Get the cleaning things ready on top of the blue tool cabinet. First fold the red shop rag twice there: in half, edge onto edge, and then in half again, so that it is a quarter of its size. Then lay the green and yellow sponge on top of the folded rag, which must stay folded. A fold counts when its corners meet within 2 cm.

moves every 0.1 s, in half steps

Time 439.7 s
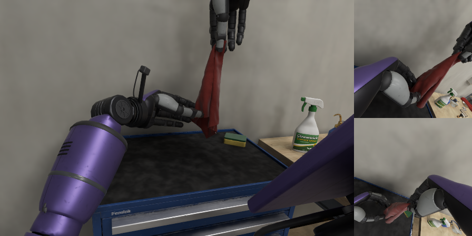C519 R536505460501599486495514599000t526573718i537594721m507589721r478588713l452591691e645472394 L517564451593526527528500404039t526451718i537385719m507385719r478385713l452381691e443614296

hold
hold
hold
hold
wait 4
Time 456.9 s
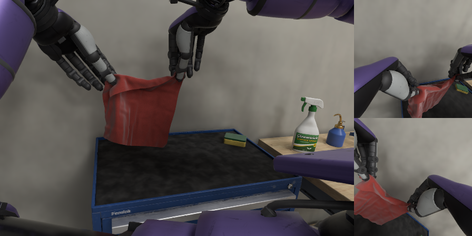C519 R501532453493598518462481590000t526573718i537594721m507589721r478588713l452591691e643480399 L446534434557580519531500405000t526432718i538410721m507413719r478412713l452408691e422561300

R502548542498494501500 L513510576495518532500
R500558517498492501500 L511512564497518533500
R493562488500492500500e496556531 L507516549499516532500
R488560466503492501500e493564532 L505524537499516532500
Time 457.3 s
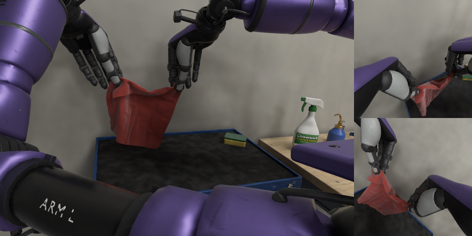C519 R501544458493599515457483589000t526573718i537594721m507589721r478588713l452591691e645487405 L447538448541591505515499401000t526432718i538409721m507413719r478412713l452408691e429552320

R483556453503494501500e487562524 L504530524500518530500
R481554449500494500500 L506538511500520530500
R483550447499494498500 L497554491503520525500
R482548445499494498500 L488568473504522518500
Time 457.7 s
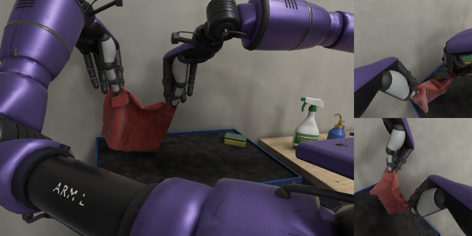C519 R497556449491598516453482586000t526573718i537594721m507589721r478588713l452591691e644494408 L446548451520598499499499400000t526431718i538409721m507413719r478412713l452408691e431551324

R479548444499494498500 L477578460505522513500
R480550446497494499500 L473578456503520509500e486540461
R481550449497494499500e479566512 L473576456501518508500
R484550450498492501500e478572516 L473574456501518508500
